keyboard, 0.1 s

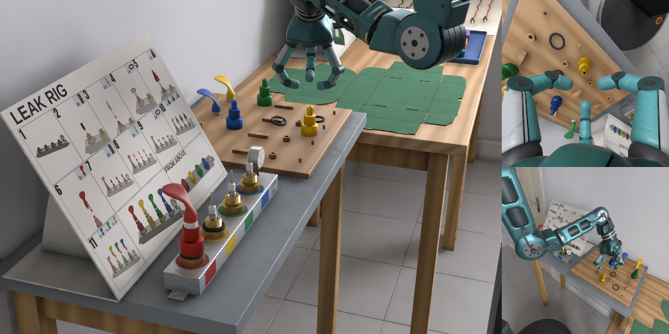R 113 501 1419, 0 100 -1, -14 -1 -99, 41, tips 0 -29 136, 25 14 137, -25 14 136. Base. Camera 605, 0 43 90, 100 0 0

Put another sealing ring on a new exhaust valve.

> d5 f6 w13 e3 x1
